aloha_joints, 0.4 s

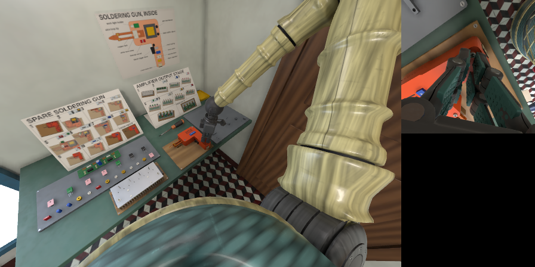R joints 146 35 7 131 -70 -27 -5, 559 -288 872, 8 11 -99, -83 55 0, 8. Torso joints 607. Base. Head -27 47. Camera 122 -38 1455, 61 -30 -73, -45 -89 0
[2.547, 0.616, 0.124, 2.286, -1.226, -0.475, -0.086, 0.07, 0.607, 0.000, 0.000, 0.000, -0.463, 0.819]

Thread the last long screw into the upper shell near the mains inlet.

[2.562, 0.335, -0.021, 2.308, -1.108, -0.226, 0.595, 0.00, 0.606, 0.000, 0.000, -0.001, -0.460, 0.818]
